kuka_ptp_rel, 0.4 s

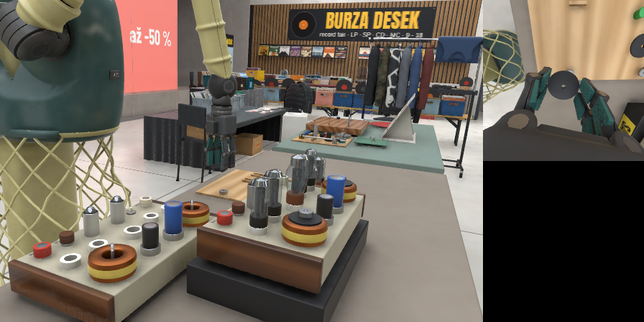R joints 134 -8 17 121 -29 -15 -18, 586 -41 112, 0 0 -100, 90 -45 0, 53. Torso joints 722. Base. Camera 941 -1129 409, -25 94 -25, 96 27 4

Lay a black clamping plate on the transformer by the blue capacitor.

PTP_REL {A1 1.95, A2 8.04, A3 -5.78, A4 1.64, A5 -2.10, A6 -1.22, A7 -4.06}
GRIP(43.3)
